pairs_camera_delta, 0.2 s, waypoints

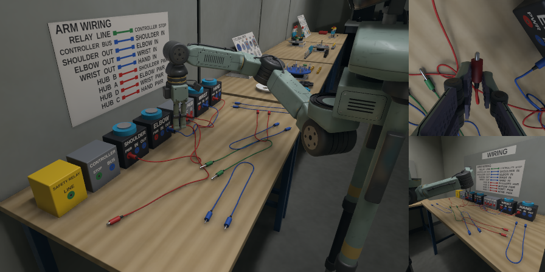R -92 -47 1000, 0 89 45, -37 -42 83, 12. Base. Camera 547, 0 -89 -46

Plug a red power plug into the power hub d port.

position x=+27 y=-20 z=+58 rotation rx=+0.5 ry=+10.2 rz=+5.3 grip=-12 | base forward=+0 left=+0 turn_left=+0.0
